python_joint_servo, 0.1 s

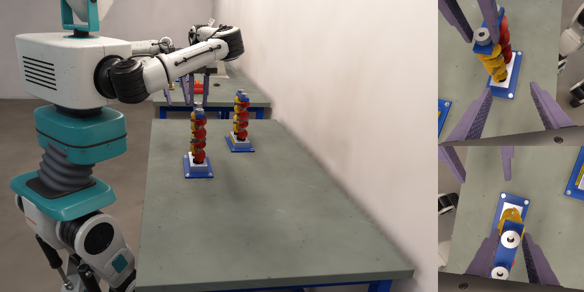R joints 108 20 -100 82 -73 89 7, 498 -77 259, 0 0 -100, 81 -59 0, 40. L joints 86 26 -81 69 -61 85 -73, 509 40 234, -25 -53 -81, -91 42 0, 67. Torso joints 364. Base. Camera -541 -990 629, 74 57 -37, 62 -78 5
right.servo_j([1.882, 0.349, -1.739, 1.431, -1.270, 1.558, 0.116])
right.gripper.move(0.040)
left.servo_j([1.507, 0.461, -1.405, 1.196, -1.072, 1.489, -1.270])
left.gripper.move(0.067)
torso.move(0.364)
base.move(0.000, 0.000, 0.000)

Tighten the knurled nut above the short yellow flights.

right.servo_j([1.865, 0.351, -1.712, 1.431, -1.290, 1.577, -0.324])
left.servo_j([1.509, 0.460, -1.405, 1.195, -1.072, 1.490, -1.269])
